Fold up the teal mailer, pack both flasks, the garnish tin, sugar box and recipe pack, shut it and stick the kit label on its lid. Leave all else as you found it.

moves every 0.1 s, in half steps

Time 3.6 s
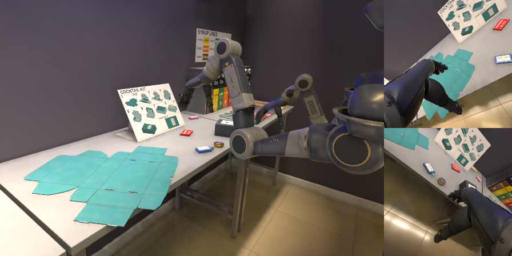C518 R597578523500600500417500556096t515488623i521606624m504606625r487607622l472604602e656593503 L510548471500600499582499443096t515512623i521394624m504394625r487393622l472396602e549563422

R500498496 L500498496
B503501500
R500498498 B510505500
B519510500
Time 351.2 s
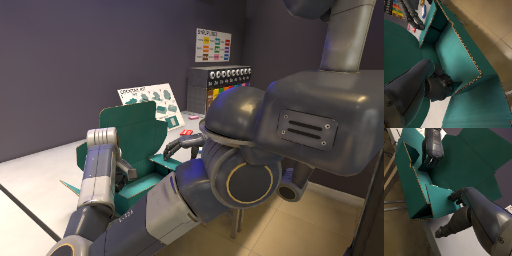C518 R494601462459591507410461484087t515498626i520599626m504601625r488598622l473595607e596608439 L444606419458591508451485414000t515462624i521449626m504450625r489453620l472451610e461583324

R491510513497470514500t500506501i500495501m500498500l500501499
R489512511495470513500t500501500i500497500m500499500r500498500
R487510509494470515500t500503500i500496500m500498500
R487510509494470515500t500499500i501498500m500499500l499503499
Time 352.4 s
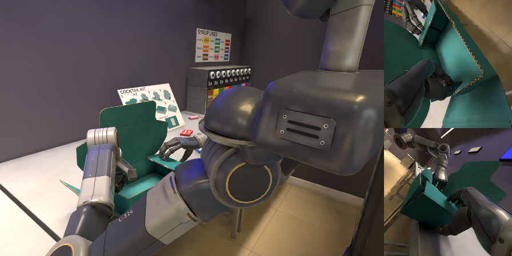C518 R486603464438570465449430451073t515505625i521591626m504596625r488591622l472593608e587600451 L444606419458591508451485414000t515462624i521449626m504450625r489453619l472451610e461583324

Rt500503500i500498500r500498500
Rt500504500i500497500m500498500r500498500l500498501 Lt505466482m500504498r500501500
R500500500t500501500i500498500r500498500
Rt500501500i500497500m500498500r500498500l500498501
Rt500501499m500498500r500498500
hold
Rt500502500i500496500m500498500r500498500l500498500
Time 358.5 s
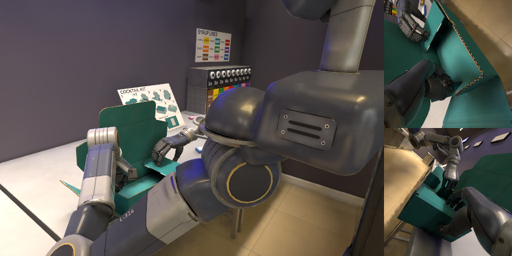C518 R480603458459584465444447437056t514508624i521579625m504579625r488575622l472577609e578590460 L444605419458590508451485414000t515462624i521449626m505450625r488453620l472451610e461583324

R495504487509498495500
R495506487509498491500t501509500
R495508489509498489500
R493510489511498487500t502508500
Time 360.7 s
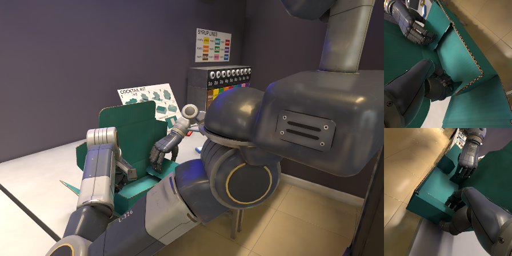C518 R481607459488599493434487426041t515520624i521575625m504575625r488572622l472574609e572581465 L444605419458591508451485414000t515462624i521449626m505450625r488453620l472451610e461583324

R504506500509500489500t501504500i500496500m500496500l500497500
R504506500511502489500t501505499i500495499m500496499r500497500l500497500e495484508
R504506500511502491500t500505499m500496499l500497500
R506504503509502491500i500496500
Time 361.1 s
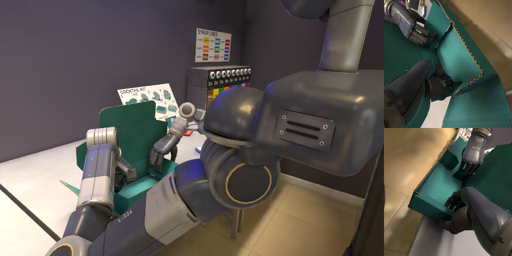C518 R481608459495600500433497426034t515523624i521572625m504573625r488570622l472570609e571578466 L444605419458591508450485414000t515462624i521449626m505450625r488453620l472451610e461583324

R506504503507502491500r500497499
R506504503507502491500m500497500l500499500
R506504505509502491500
R508504505509502491500r500498500
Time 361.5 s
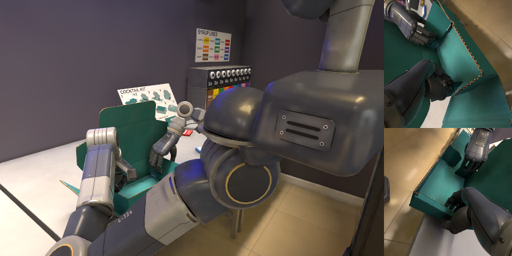C518 R482608460501600506432505427032t515525624i521571625m504572625r487570621l472569609e570576467 L444605419458591508450485414000t515462624i521449626m505450625r488453620l472451610e461583324

R508506505509502493500i500497499m500497499
R508506505507504493500t500502500m500498500r500500501
Ri500496500r500499500
Ri500497500
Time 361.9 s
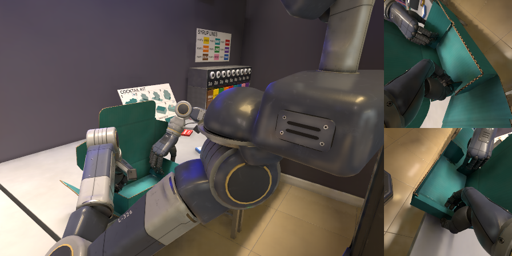C518 R482609460504599510431510429030t515526623i521570625m504572625r487570622l472569609e569575467 L444605419458591508450485415000t515462624i521449626m505450625r488453620l472451610e461583324

R506504505502500498500
hold
hold
Rt500503499i500495499m500496499l500497500
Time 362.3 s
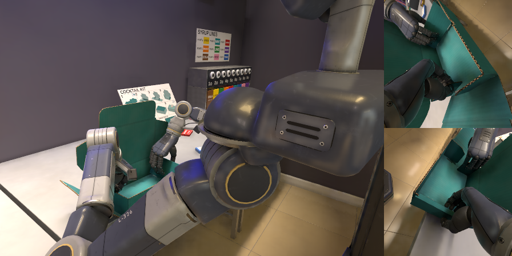C518 R482609460505599511431511429029t515527623i521570625m504571625r487570622l472569609e569575467 L444605419458591508450485414000t515462624i521449626m505450625r488453620l472451610e461583324

R502500500500500500500
Rt500502500
Rt500502500
Rt500504500i500495500
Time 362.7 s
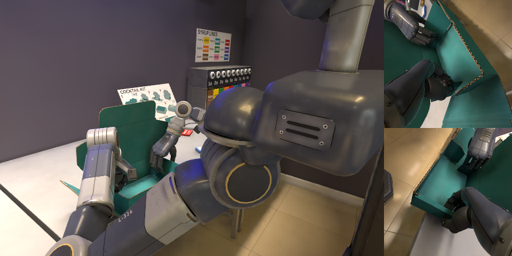C518 R482609460505599511431511429026t515528623i521568625m504570625r487569621l472566609e569575467 L444605419458591508450485414000t515462624i521449626m505450625r488453620l472451610e461583324

Rt500506499i500494499m500497500r500499500l501499500
R504500502498500500500t501507499i500493499m500496500 Lt506466482i498520490r500502499
R506500505494496501500t501508498i500493498m500495499r500499500l500498500
R505500507492494503500t501509498i500493499m501495499r500499500l500498500
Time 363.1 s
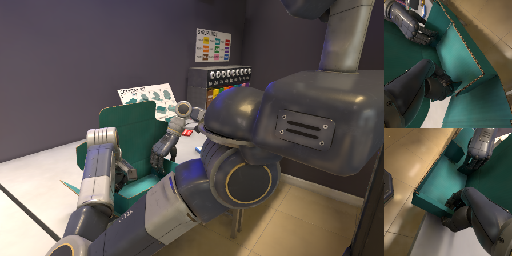C518 R483609460504600509432509428020t516532623i521565625m504567625r487568621l473564609e569575467 L444605419458591508450485415000t515461624i521449626m505450625r488453620l472451610e461583324

R505502507490492503500t501509498i500492498m501495499r500499500l500498500
R505502507490492503500t500509498i500492498m500495499r500498500l500498500 Li498521489m500504498
Rt500508498i499491498m500495499l500498500
Rt500509497i499490497r500498500l500498500
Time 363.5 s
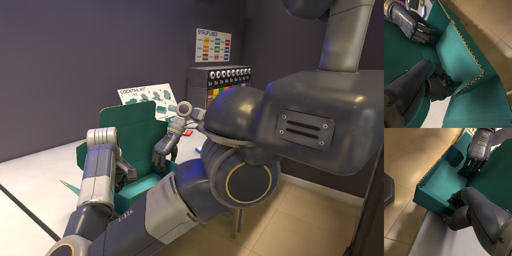C518 R483609461502600503435503424011t516537622i521563625m504563625r487566621l472562609e569575467 L444605419458591508450485415000t516462624i522449625m504450625r488453620l472451610e461583324

R502500500t500510497i499489497m500495499r500498500l500498500 Li497520490m500503498
Rt500512496m500494499l500498500
Rt501513495i500488496m500494498r500498499
Rt501515495i500487496m500493498r500498499
Rt501516494l501498499
Rt501517493i499486495m501493497
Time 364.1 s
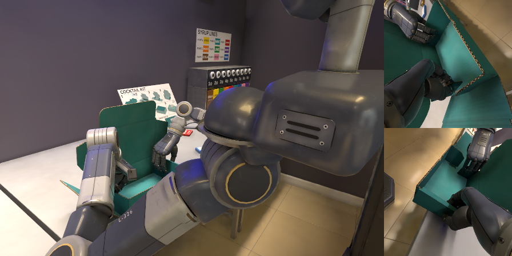C518 R483609461502600503435503424009t516537622i521561625m504562625r487563620l472560609e569575467 L444605419458591508450485414000t516462624i522449625m504450625r488453620l472451610e461583324

Rt501519493i499485495m501492497
Rt501520492r500499500l500499500
hold
Rt502522491i499483494m500491497
Rt502523490r500499500l501498500
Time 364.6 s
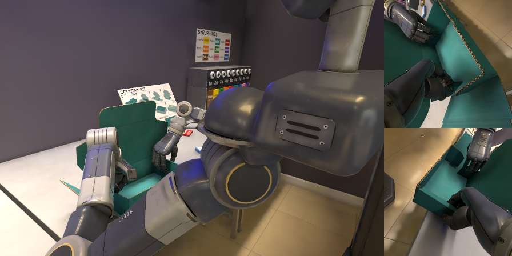C518 R483609461502600503435503424009t516537623i521561626m504561625r487562621l472560609e569575467 L444605419458591508450485414000t516462624i522449625m504450625r488453620l472451610e461583324

Rt502524489i499482493m500490496r500498500
Rt502525489i500482493
Rt502526488i500481493r500498500l501498499
Rt503527487i499481492m501490495r500498499
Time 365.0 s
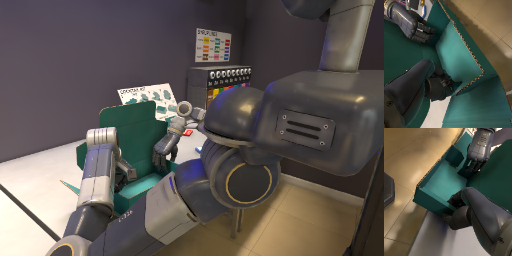C518 R483609461502600503435503424007t516538623i522559626m504560625r487561621l473559609e569575467 L444605419458591508450485414000t516462624i522449625m504450625r488453620l472451610e461583324

hold
Rt503528486i499480492m501490496r501498499
Rt502525488i500483493m500492497l500499500
Rt501512496i499492498m500496499r500499500
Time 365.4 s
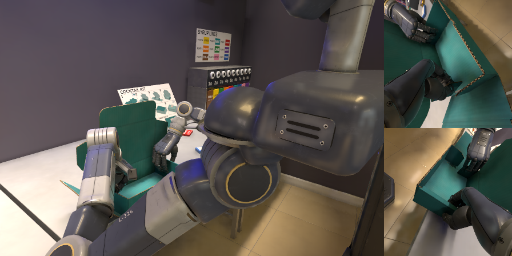C518 R483609462502600503435503424004t516539622i523557625m504558625r488560620l473559609e569575467 L444605419458591508450485414000t516462624i522449626m504450625r488453620l472451610e461583324

Rt499500500i498500500m500501500r499501500l500501500
Rt500499500i499502500m500502500r499502500l500502500
Rt500498499i499503499m500503499r500504500l500503500
Rt500497499i499504499m500504499r500505500l500504500
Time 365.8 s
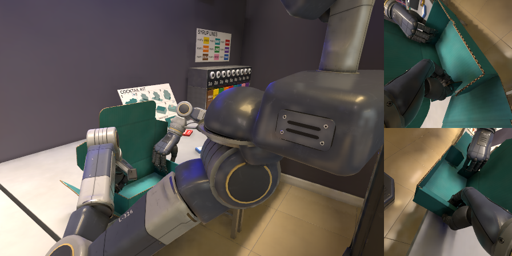C518 R483609461502600503435503424009t516537623i520560625m504561625r487562620l473561609e569575467 L444605419458591508450485414000t516462624i522449626m504450625r488453620l472451610e461583324

Rt500491501i500509500m500508500r500508501l500509500
Rt499489502r500505501l500509500
Rr500503501
Ri501502500l499503500
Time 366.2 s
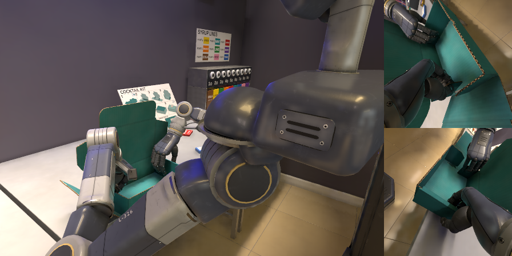C518 R483609461502600503435504424027t515526624i520569625m504569625r487569621l473570609e569575467 L444605419458591508450485414000t516462624i522449626m504450625r488453620l472451610e461583324

hold
Rr500501500
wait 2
Rt500504500i500496500m500496500r500496500l500495500
hold
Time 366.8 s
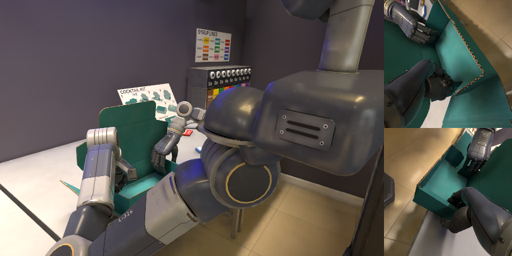C518 R483609461502600503435503424025t515527624i521567625m504567625r487568621l472569609e569575467 L444605419458591508450485414000t516462624i522449626m504450625r488453620l472451610e461583324

Rt500504500i500495500m500496500r500495500l500495500
Rt500503500i500495500m500496500r500495500l500495500
Rt500503500i500495500m500496500r500496500l500495500
Rt500503500i500495500m500496500r500495500l500495500
